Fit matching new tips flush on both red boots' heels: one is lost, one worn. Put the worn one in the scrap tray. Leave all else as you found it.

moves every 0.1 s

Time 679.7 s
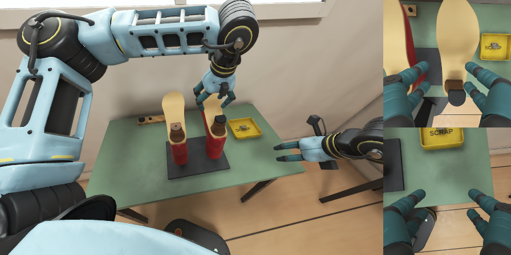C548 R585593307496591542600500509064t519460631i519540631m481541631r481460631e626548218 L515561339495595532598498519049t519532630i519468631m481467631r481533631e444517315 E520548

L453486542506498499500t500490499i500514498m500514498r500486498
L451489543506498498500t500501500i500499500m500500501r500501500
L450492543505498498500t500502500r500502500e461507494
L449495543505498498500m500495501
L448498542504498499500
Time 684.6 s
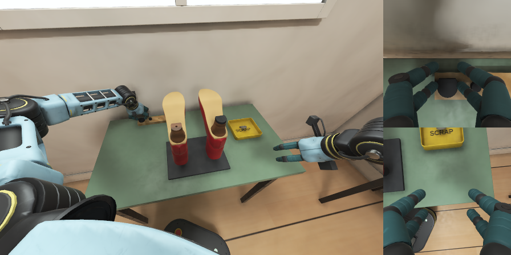C548 R585593307496591542600500509064t519460631i519540631m481541631r481460631e626549218 L425626389492590542599500517028t519523631i519479631m481477631r481524631e397549302 E520548

Lm500498501
L499500499500499500500m500499501
L499500499500492500500
L498499499500485500500m500501500
L498499499500480500500
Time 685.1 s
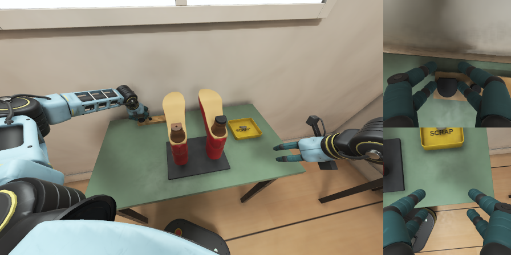C548 R585593307496591542600500509064t519460631i519540631m481541631r481460631e626549218 L424626389488591541596500529031t519524631i519477631m481476632r481524632e398549302 E520548

L498499499500479500500
L498500498500479500500r500498499
L498499498501479501500m500501499
L498499498501479501500r500498499
L498499498500478500500m500502499
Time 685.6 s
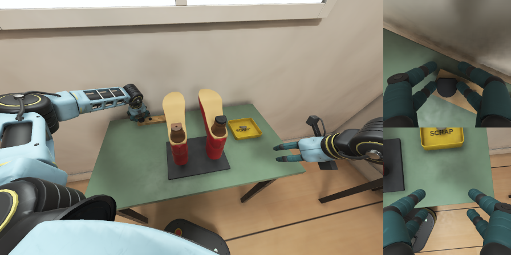C548 R585593307496591542600500509064t519460631i519540631m481541631r481460631e626549217 L423626388476590536583500556031t519524631i519477631m481476631r481524631e402549306 E520548

L498500498500478500500
L499500497500478500500
Re500501501 L499499497500479500500e514498511
L499499497500479500500m500502500
L498499497500479500500
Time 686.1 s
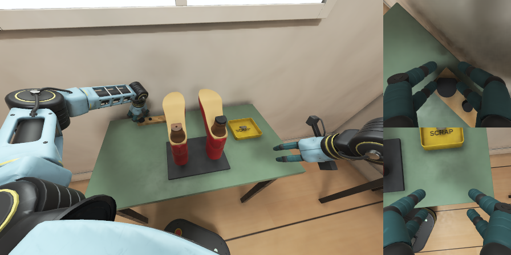C548 R585593306496591542600500509064t519460631i519540631m481541631r481460631e626549217 L422626387465591524557500582031t519524631i519477631m481476631r481523631e407549310 E520548

L499500497500478501500r500498500
L499500497500479501500m500502500
L499500497500479500500
L499500497500479500500
L500500497500478500500
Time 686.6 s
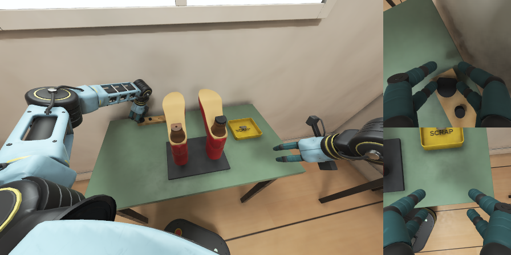C548 R585593306496591542600500509064t519460631i519540631m481541631r481460631e626549217 L421626386459591511526500596031t519524631i519477631m481476631r481523631e413550314 E520548

L500500497500478500500
L500500496501479500500m500503500
L500500496500479501500
L499500496500479501500m500503499
L500500497500479500500
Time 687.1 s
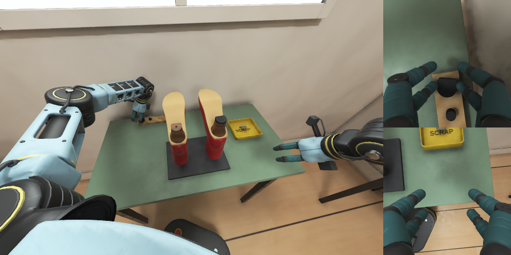C548 R585593306496591542600500509064t519460631i519540631m481541631r481460631e626549217 L421626384457590497493500600031t519524631i519477631m481477631r481524631e420552317 E520548

L500500497500480500500
L500500497500486500500
Lt500505500i500494500m500497500r500504500
L500499499t500516500i500483500m500483500r500517500
L499498499m500480499r500520499
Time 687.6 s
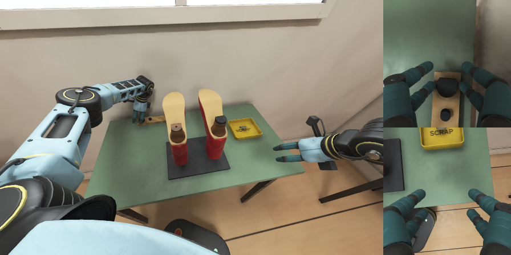C548 R585593306496591542600500509064t519460631i519540631m481541631r481460631e626549217 L422626384459590490477500597050t519533632i519468632m481469631r481532631e424554318 E520548

Lm500486500r500514500
Lm500495500r500505500
L500498499
Lt500495500i500505500m500505500r500495500
L500495499500503500500t500495500i500505500
L499492499500505500500i500505500m500505500r500495500
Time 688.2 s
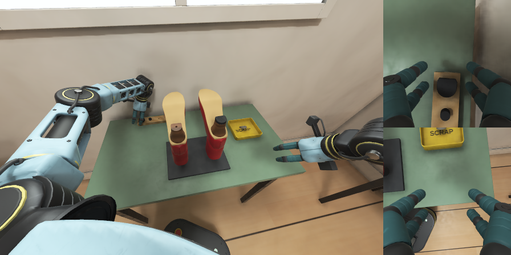C548 R585593306496591542600500509064t519460631i519540631m481541631r481460631e626549217 L421625384458590491478500598056t519536632i519463631m481463631r481538631e423553318 E520548

L499493499500505500500t500496500i500504500m500505500r500495500
L499496499i500503500m500504500r500495500
Lt500493499i500510499m500510499r500490499
Lt500499500i500501500m500502500r500498500
Lt500501500
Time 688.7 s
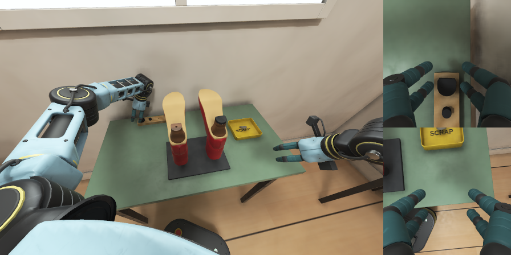C548 R585593306496591542600500509064t519460631i519540631m481541631r481460631e626549217 L421623384458590492483500598043t519530631i519471631m481471631r481530631e422552318 E520548

Li500497500
L500503498
L500507497501499500500t500499500i500501500m500501500r500499500
L500509498m500501500
L499508498t500495500i500506500m500505500r500495500
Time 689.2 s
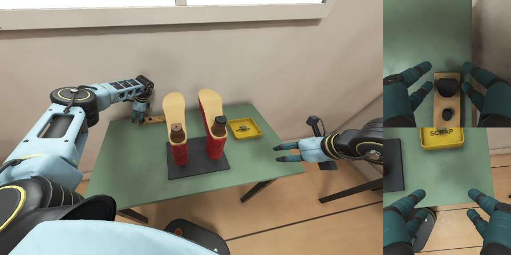C548 R585593306496591542600500509064t519460631i519540631m481541631r481460631e626549217 L421625384458590493482500598047t519531631i519468631m481469631r481532631e422553318 E520548

L500505499t500495500i500505500m500505500r500495500
L500503499t500495500i500505500m500505500r500495500
Lt500494500i500505500m500505500r500495500
Li500505500m500505500r500495500
Lt500497499i500504499m500504499r500496499
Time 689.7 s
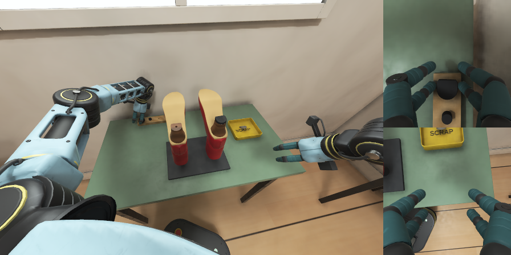C548 R585593306496591542600500509064t519460631i519540631m481541631r481460631e626549217 L421627384458590493482499598032t519524631i519475631m481474631r481526631e422554318 E520548

Lt500490496i500515495m500516495r500483495
Lt500484494i500524490m500526490r500474490
Lt500486495i500522491m500526490r500474490
Lt500508503i500490504m500502501r500498500
hold
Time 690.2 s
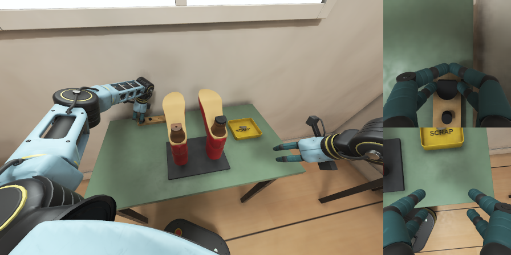C548 R585593306496591542600500509064t519460631i519540631m481541631r481460631e626549217 L421627384458591493482499598000t519511627i519494625m481477630r481524631e422554318 E520548

Lr500497501
Lm500503500r500495500
L499499498
L499497498m500504500r500493499
L499494499
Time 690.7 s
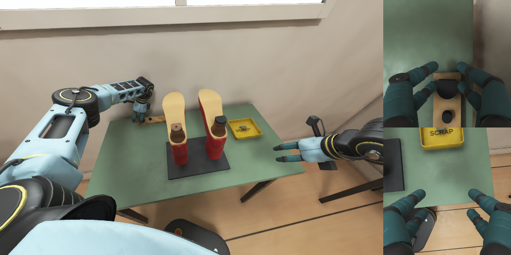C548 R585593306496591542600500509064t519460631i519540631m481541631r481460631e626549217 L421627384458591493482499598027t519521631i519479631m481476632r481525632e422554318 E520548

L500490499m500505500r500492499
L500487499m500506499
L500485498m500507498r500493498
L500483499m500508498r500493498
L500481499m500509498r500492498
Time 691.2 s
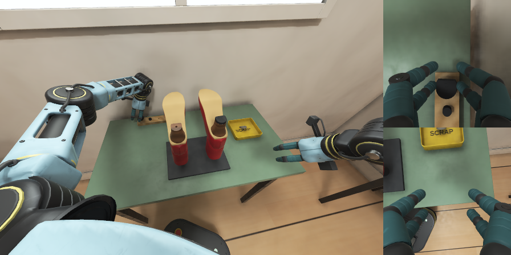C548 R585593306496591542600500509064t519460631i519540631m481541631r481460631e626549217 L421622384458591493482499598027t519522631i519479631m481475632r481523632e421551317 E520548

L500486499r500492497
Lm500510497
Lr500491497
Lm500511497
Lm500511497
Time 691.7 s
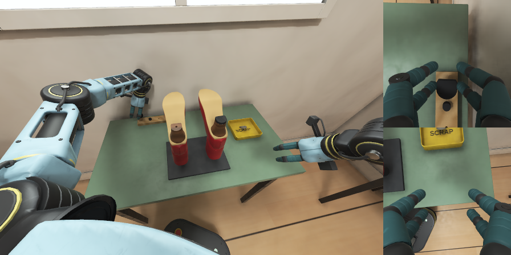C548 R585593306496591542600500509064t519460631i519540631m481541631r481460631e626549217 L421618384458591493482499598027t519522631i519479631m481476632r481524631e420550317 E520548

Lr500490497
Lm500511496r500489497
L499500498m500512496
hold
Lm500512496r500488497
Lm500513496
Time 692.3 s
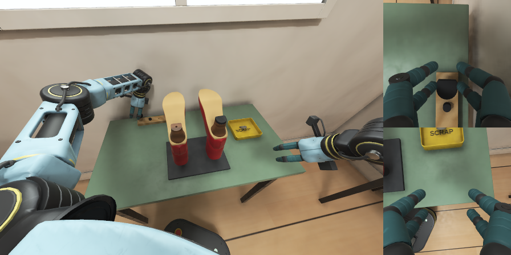C548 R585593306496591542600500509064t519460631i519540631m481541631r481460631e626549217 L421618384458590493482499598027t519522631i519479631m481476631r481524631e420550317 E520548

Lr500487496
Lm500513496
Lm500514496
L502493497500502500500r500486496
L504481495501505500500
L507469491502509499500m500515496r500485496
L511460486503514499500e476477486
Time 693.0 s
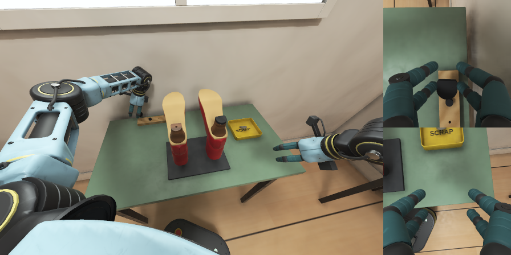C548 R585593306496591542600500509064t519460631i519540631m481541631r481460631e626549217 L422613382458591496487498599027t519522631i519479631m481477631r481524631e416547315 E520548

L515456481503518499500e473478482
L517455478503521499500m500516495r500484495
L518455477503522499500
L518457477503523499500r500483495
L519459477503523498500m500517495
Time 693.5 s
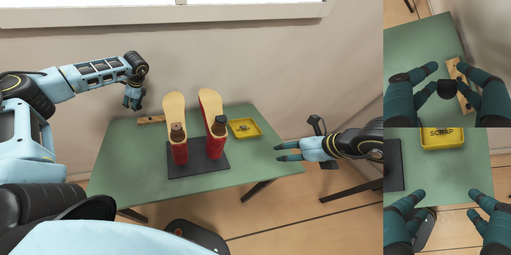C548 R585592306496591542600500509064t519460631i519540631m481541631r481460631e626549217 L430592374461591515519492598027t519522631i519479631m481477631r481524631e403539306 E520548

L519460476503523497500
L518462475503522496500r500482494
L518463473503522495500m500518495
L518464470503522494500
L519465467503521492500
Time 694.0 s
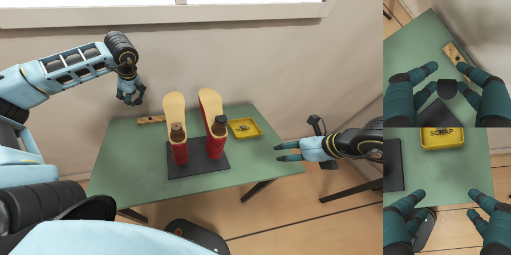C548 R585592307496591542600500509064t519460631i519540631m481541631r481460631e626549218 L439575363475591532551484584027t519522631i519479631m481477631r481523631e395538297 E520548

L522466465502521492500m500519494r500481494
L528466463502522494500
L535469461501522497500
L542474459500522501500r500480494e507484505
L547481457500522505500m500520493r500480493e515478512
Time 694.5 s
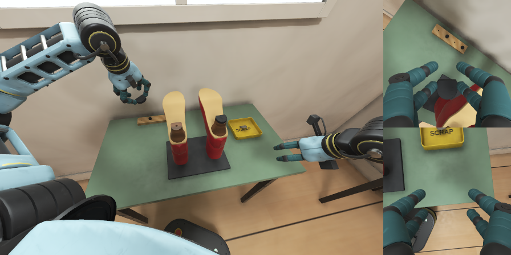C548 R585593307496591542600500509064t519460631i519540631m481541631r481460631e627549218 L453561347494591541575477562027t519522631i519479631m481477632r481523631e392537293 E520548

L550486456499522508500e521473517
L551491455499521509500r500479493e528471520
L551495454498521510500m500521493e534468521
L550498456498520510500
L547501459498519510500
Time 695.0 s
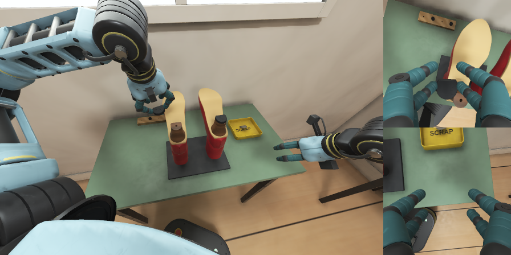C548 R585592307496591542600500509064t519460631i519540631m481541631r481460631e626549218 L475557327494590542593490535027t519522631i519479631m481477632r481523631e404523302 E520548

L540504466498516508500m500522492r500478492
L530508476498513506500
L519508486498508504500
Lr500477492
L502502497499502500500m500523492
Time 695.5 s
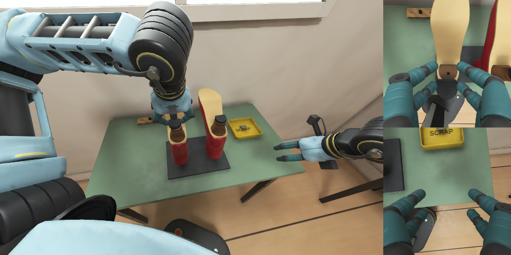C548 R585593307496591542600500509064t519460631i519540631m481541631r481460631e626549218 L488559318492590542598500518027t519522631i519479631m481477632r481523631e417517307 E520548

hold
L499500499m500523491r500477491
Lr500476491
Lm500524491
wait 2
L499499500r500475491
Lm500525490
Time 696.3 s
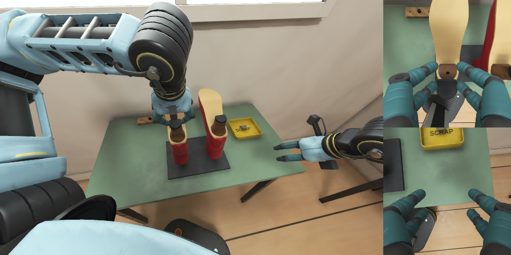C548 R585592307496591542600500509064t519460631i519540631m481541631r481460631e626549218 L488560318493591541599500517027t519522631i519479631m481477631r481523631e417517307 E520548

Lr500475490
hold
Lr500474490
L499501500m500526490
L499503507
L498506513m500526489
L498507515r500473489
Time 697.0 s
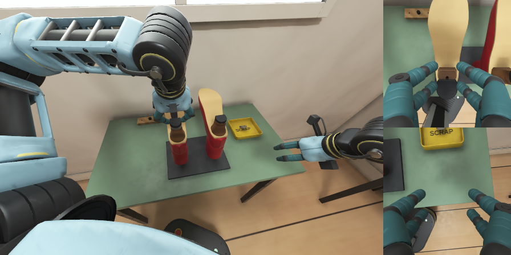C548 R585592307496591542600500509064t519460631i519540631m481541631r481460631e626549218 L488561320493591541599500517027t519522631i519479631m481477631r481523631e416518307 E520548

L497507511501499500500
L498505506m500527489
L499503502
L499503499r500472489
L499504499
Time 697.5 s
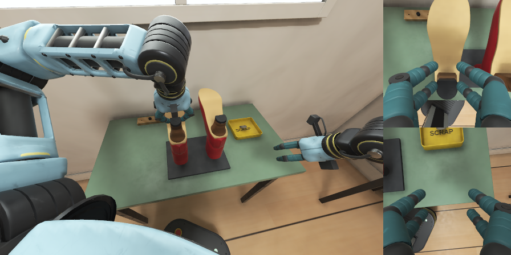C548 R585592307496591542600500509064t519460631i519540631m481541631r481460631e626549218 L487563324493590542598500518027t519522631i519479631m481477631r481523631e416520308 E520548

L499504499m500527488r500472488
L500504499m500528488e500498500
L500503499r500471488
hold
hold
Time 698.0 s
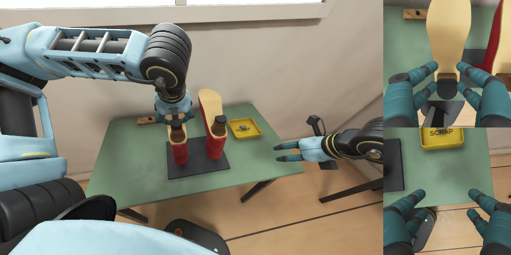C548 R585593307496591542600500509064t519460631i519540631m481541631r481460631e626549218 L487565324493590542598500518027t519522631i519479631m481477631r481523631e416520308 E520548

hold
L499502499t500496500i500505500m500509497r500491497
L499503499m500503499r500497499
Lt500496500i500505500m500501500r500498500
Lt500496500i500505500m500501500r500499500
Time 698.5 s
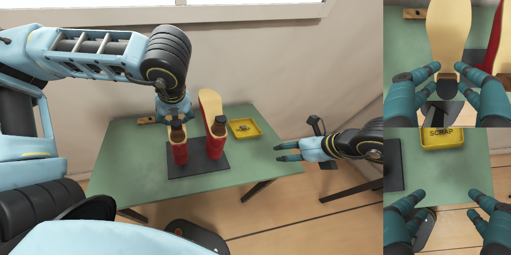C548 R585593307496591542600500509064t519460631i519540631m481541631r481460631e626549218 L487566324493591542598500518018t519517631i519483631m481475631r481525632e416520308 E520548

Lt500496500i500505500m500501500
Lt500496501i500505500
Lt500496501i500505500
Lt500495500i500505500
Lt500494500i500505500
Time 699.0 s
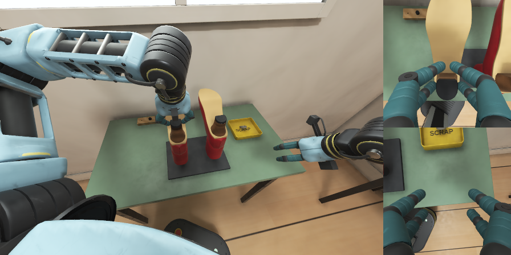C548 R585593307496591542600500509064t519460631i519540631m481541631r481460631e626549218 L487566323493590542598500518004t519511631i519491631m481475631r481525632e416520308 E520548

Lt500494500i500505500
Lt500498499i500501499m500502499r500497499
Lt500495497i500509496m500512497r500488497
Lt500487492i500521488m500525491r500475491
Lt500480487i500531478m500536482r500464482
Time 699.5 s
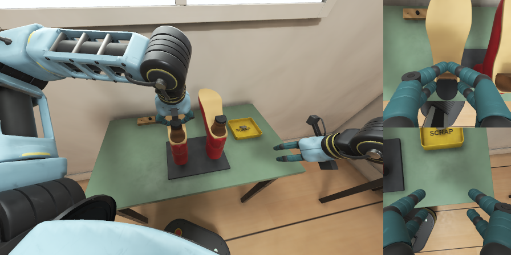C548 R585593307496591542600500509064t519460631i519540631m481541631r481460631e626549218 L487566323493590542598500518000t519506630i519495630m481477631r481523631e416520308 E520548

L499501499t500479487i500531477m500538481r500462480
L499503499i500531477m500537480
L499505499
L499507499
L499508499
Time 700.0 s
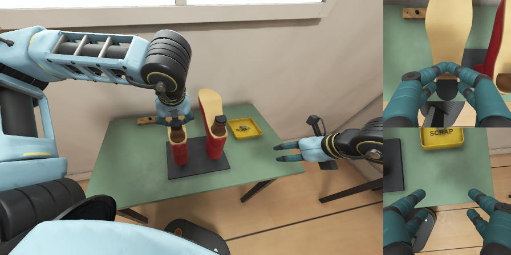C548 R585593307496591542600500509064t519460631i519540631m481541631r481460631e626549218 L487567324493590542598500518000t519505629i519495630m481477631r481523631e416520308 E520548

L499508499m500537481
L499509499
L499510499
L499510500
L499510500
